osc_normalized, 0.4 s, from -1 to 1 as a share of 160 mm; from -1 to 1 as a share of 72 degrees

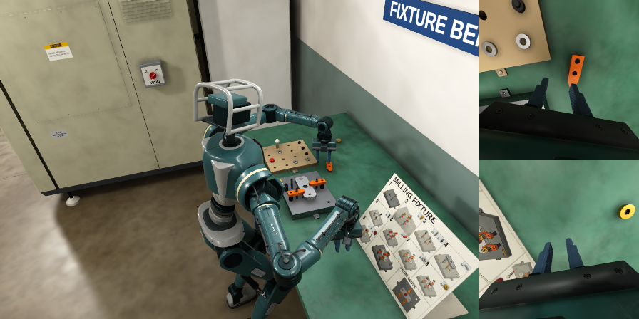R 271 -429 67, -1 0 -100, -95 32 1, 27. L 515 77 64, 0 0 -100, 83 -56 0, 42. Base. Camera -285 -1101 1085, 24 78 -57, 93 -36 -11

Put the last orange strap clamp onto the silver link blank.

[0.000, 0.000, 0.000, 0.000, 0.000, 0.000, 0.51, 0.207, 0.012, -0.106, -0.002, 0.001, 0.069, 0.24, 0.000, 0.000, 0.000]
